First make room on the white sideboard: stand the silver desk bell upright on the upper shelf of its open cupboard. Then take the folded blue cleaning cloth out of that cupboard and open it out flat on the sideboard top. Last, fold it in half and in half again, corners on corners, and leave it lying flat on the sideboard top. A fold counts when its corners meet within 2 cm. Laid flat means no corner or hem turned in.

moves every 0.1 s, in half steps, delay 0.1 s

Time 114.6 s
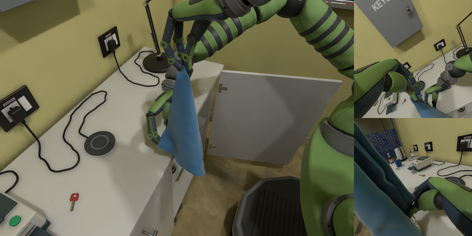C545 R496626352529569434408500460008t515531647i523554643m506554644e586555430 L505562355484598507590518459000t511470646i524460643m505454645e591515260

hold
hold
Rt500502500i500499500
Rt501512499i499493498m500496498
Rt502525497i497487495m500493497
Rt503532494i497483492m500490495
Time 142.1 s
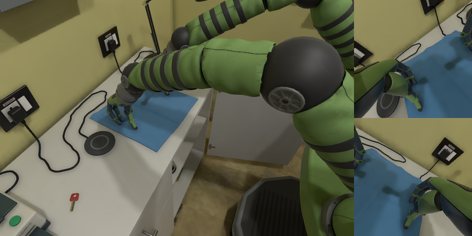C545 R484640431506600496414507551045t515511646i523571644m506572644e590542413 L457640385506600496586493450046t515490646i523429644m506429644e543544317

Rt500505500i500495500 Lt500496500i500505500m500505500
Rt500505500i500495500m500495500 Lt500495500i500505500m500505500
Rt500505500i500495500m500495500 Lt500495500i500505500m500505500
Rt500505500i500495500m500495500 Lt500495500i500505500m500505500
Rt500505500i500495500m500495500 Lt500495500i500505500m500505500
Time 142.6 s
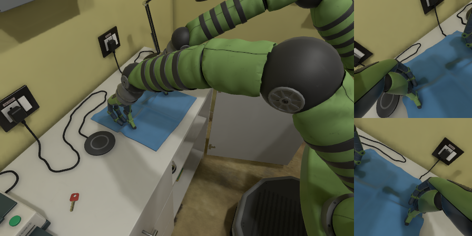C545 R484640431506600496414507550030t515519647i523563644m506564643e590542414 L457640385506600496586493450032t515483647i523436644m506436644e542544317

Rt500505500i500495500m500496500 Lt500495500i500505500m500505500
Rt500505500i500495500m500496500 Lt500495500i500505500m500505500
Rt500505500i500495500m500496500 Lt500495500i500505500m500505500
Rt500505500i500495500m500496500 Lt500495500i500505500m500505500
Rt500505500i500495500m500496501 Lt500495500i500505500m500505500
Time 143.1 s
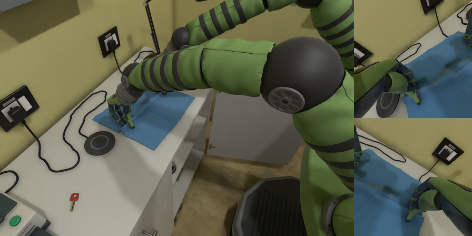C545 R484640431506600496414507550015t515525647i523555644m506557643e590542414 L457640385506600496586493450017t515476647i523444644m506444644e542544317

Rt500505500i500495500m500496501 Lt500495500i500506500m500505500
Ri500494500m500495500 Lt500495500i500506500m500505500
Rt500505499i500493499m500494499 Li500506500m500506500
Ri500493499m500494499 Lt500496499i500507499m500506499
Rt500501500i500493499m500494500 Lt500501500i499508499m500506499
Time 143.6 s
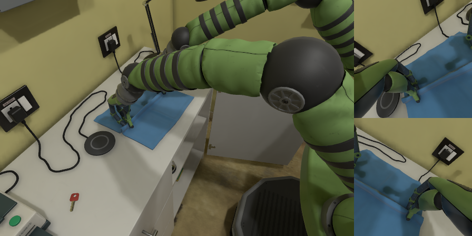C545 R484640431506600496414507550005t515529646i524548645m506550644e590542414 L457640385506600496586493450006t515472646i524452645m506452645e542544317

Ri499498499m500494500 Lt500499500i499503499m500502499
Rm500493499 Lt501486500i497509495m499505497
Rt500507500i498493497m500497498 Lt502472497i495515491m499508495
Rt501520499i496486494m500494496 Lt503462494i494520488m499512493
Rt502533496i494480490m499491493
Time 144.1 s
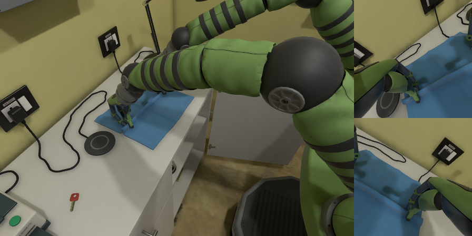C545 R484640431506600496414507550003t515527646i524546644m506545645e590542414 L457640385506600496586493450003t515472646i524455644m506454644e542544317

Rt502537494i493479488m499489493 Lt503464495
hold
Ri493480489
Rt503536494i492480489
Li495521488
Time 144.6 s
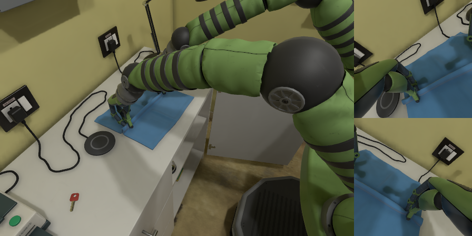C545 R484640431506600496414507550000t515529646i524544644m506545644e590542414 L457640385506600496586493450002t514471646i522454644m506454644e542544317

hold
hold
Li493520489
R500496500 L503494500
R500474497502498501500 L505474496502498501500
R501448496502496504500 L509448494502498504500
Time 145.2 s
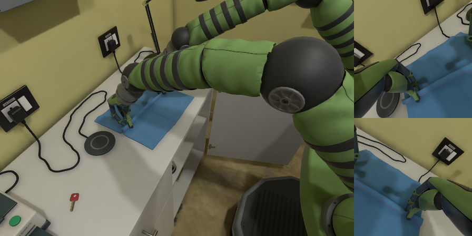C545 R484640431506600496414507550000t515529646i524544644m506545644e590542414 L457640385506600496586493450001t514471646i524455644m506454644e543544317

R502414491502494504500 L514416491502494504500
R502392487504494505500 L518392489502494504500
R502378487504492505500 L520380487502492504500
R504374485504492505500 L520374487504492505500
R509374484502492507500 L526374485502492507500
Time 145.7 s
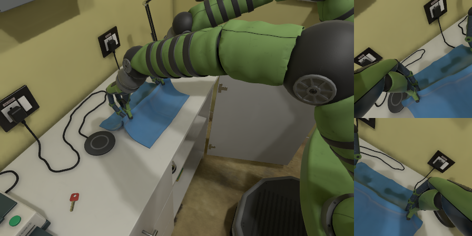C545 R484625429504600498412504548000t515529646i524544644m506545644e596537414 L459625383504600498588496453001t514471646i524455644m506454644e549537313

R521376479501492506500 L537378481504492505500
R547392468502492504500 L560392470502492504500
R573410457 L580410460
R597440448502496501500 L603438450500496503500
R614462446 L615462447
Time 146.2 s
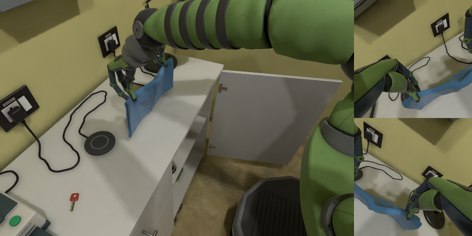C545 R489603424501600500410501543000t515530646i524544644m506545644e607528413 L467603379500600500590500457001t514471646i524455644m506454644e561526305

R624480443 L624480443
R626488443 L628488441
R628492441 L629492442
R629496442 L629494442
R626502443 L628500441
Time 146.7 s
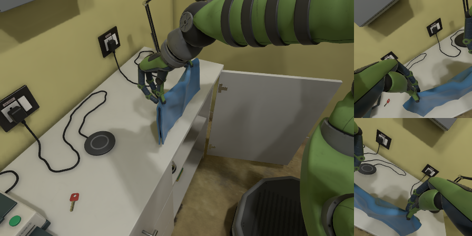C545 R512598413500600500409500542000t515530646i524544644m506545644e628517412 L490598368499600501591501458001t514471646i524455644m506454644e577516289

R622514445 L624512443
R602542452 L605540451
R577574465 L581572463
R542598481 L546598479498500496500
R512610497498498496500 L515610494
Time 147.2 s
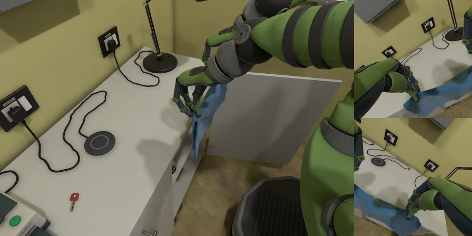C545 R534603403500600500409500542000t515530646i524544644m506545644e645513413 L513602358499600501591501458001t514471646i524455644m506454644e587514272

R483604510496500492500 L484606508496500492500
R457594520494500488500 L460594520494500488500
R437574530492500484500 L438576528492500484500
R422558536490500483500 L423558535493500482500
R418542538490500483500 L418544538492500481500
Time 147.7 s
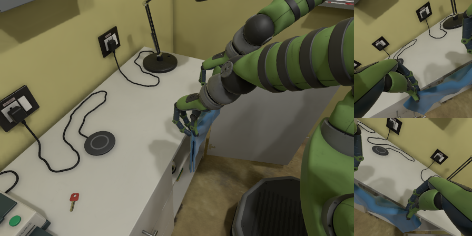C545 R531623405506600498409506542000t515530646i524544644m506545644e632515410 L510622359505600497591494458001t514471646i524455644m506454644e581514285

R415534539490500483500 L415534539492500481500
R415528539490500483500 L415530539492500481500
R418526538490500483500 L417526540493500482500
R421524538492500484500 L418524538495500484500
R422520536494500485500 L421520538495500484500
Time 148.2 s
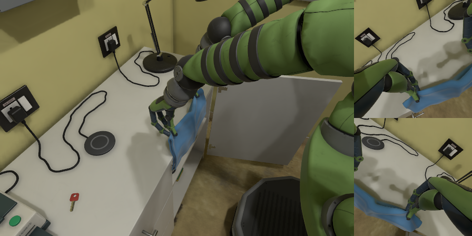C545 R514630412518598492411520541000t515530646i524544644m506545644e612525415 L494630366518598491589480459001t514471646i524455644m506454644e564523299

R423518535492500487500 L422518536495500486500
R423516535492500487500 L423516535495500486500
R425516536492500487500 L426516534495500486500
R426516534492500487500 L426516534495500486500
R426516534494500488500 L426516534494500485500
